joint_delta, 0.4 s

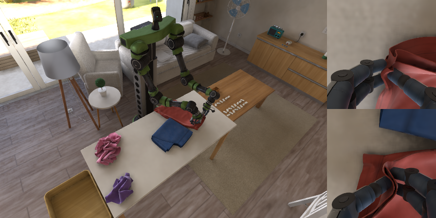R joints -14 18 90 9 -68 170, 626 -78 850, 1 7 -100, -91 -41 -4, 0, tips 0 6 141, 12 19 144, -12 17 145. L joints -7 29 76 42 -100 99, 624 63 858, 0 0 -100, -12 -99 0, 0, tips 0 16 143, 12 -2 146, -12 0 146. Torso joints 599. Base. Camera 1020 -1048 2140, -42 51 -75, 73 68 5

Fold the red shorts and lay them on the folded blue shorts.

R504502443507555486500t500521485i500481493m500477490 L500511431494544460500t500471484i500523486m500524484 B500500500
